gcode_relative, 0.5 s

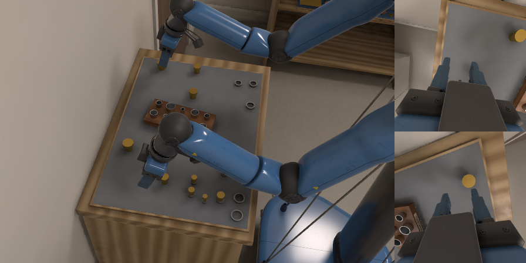R 678 -271 85, 24 -3 -97, -13 -99 -1, 43. L 628 216 113, 34 0 -94, 0 -100 0, 40. Base. Camera 435 811 1070, 7 -62 -78, -99 -16 4

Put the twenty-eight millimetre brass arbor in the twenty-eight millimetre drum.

T1 G91 G1 X18.6 Y-23.1 Z-14.1 A0.2 B0.3 C-1.1 S42.8
